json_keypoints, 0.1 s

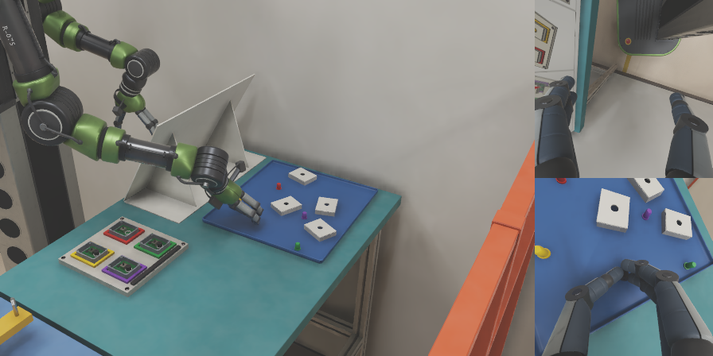R 524 -3 893, 54 37 -76, 80 -51 31, 0, tips 0 -9 145, 12 5 145, -12 11 147. L 100 220 945, 12 -1 -99, -99 9 -12, 126, tips 0 75 145, 12 -74 147, -12 -74 147. Base. Camera 872 -1138 1695, -23 83 -50, 96 27 1
{"right": {"points": [459.4, -46.9, 984.2, 515.5, 2.2, 889.7, 531.8, -8.3, 896.0], "thumb": [0.0, -9.3, 145.0], "index": [11.5, 4.9, 145.4], "middle": [-11.5, 11.4, 147.3]}, "left": {"points": [84.9, 221.4, 1064.0, 27.3, 226.3, 935.9, 171.8, 213.7, 953.9], "thumb": [0.0, 75.2, 145.4], "index": [11.5, -74.1, 146.5], "middle": [-11.5, -74.1, 146.5]}, "base": [0.0, 0.0, 0.000]}

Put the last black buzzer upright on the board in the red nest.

{"right": {"points": [472.4, -23.5, 999.8, 516.2, 5.0, 891.3, 531.3, -7.2, 896.1], "thumb": [0.0, -5.5, 143.3], "index": [11.5, 4.9, 145.0], "middle": [-11.5, 5.1, 145.1]}, "left": {"points": [85.1, 221.2, 1064.0, 27.6, 226.2, 935.9, 172.0, 213.5, 953.9]}, "base": [0.0, 0.1, 0.000]}
